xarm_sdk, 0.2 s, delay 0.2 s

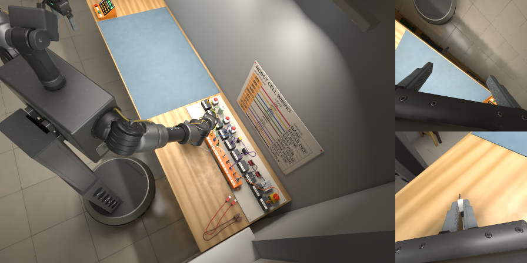R 423 -236 23, -34 64 -69, 88 47 0, 11. L 368 436 512, 0 0 -100, 0 100 0, 110. Base. Camera -103 -585 1360, 42 18 -89, 59 -80 11
right.set_servo_cartesian([423.1, -235.8, 23.2, -179.8, -46.0, 117.7])
right.set_gripper_position(84)
left.set_servo_cartesian([368.2, 436.4, 511.9, -180.0, 0.0, -179.9])
left.set_gripper_position(850)
base.move(0.0, 0.0, 0.0)

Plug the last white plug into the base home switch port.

right.set_servo_cartesian([420.6, -253.0, 96.5, -181.6, -41.2, 119.4])
right.set_gripper_position(0)
left.set_servo_cartesian([367.8, 435.8, 512.3, -180.0, 0.0, -179.9])
base.move(0.1, -0.1, 0.0)
